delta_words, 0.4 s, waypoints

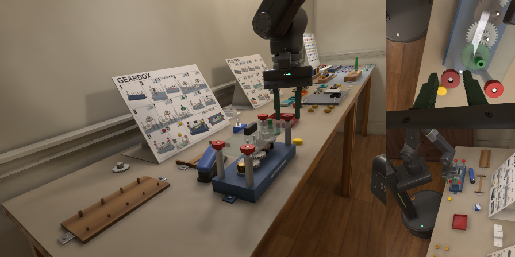R 229 170 613, 0 100 0, -95 0 31, 36. Base. Camera 287, -3 28 96, 99 12 0

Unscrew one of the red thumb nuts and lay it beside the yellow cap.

R left 1 cw 56
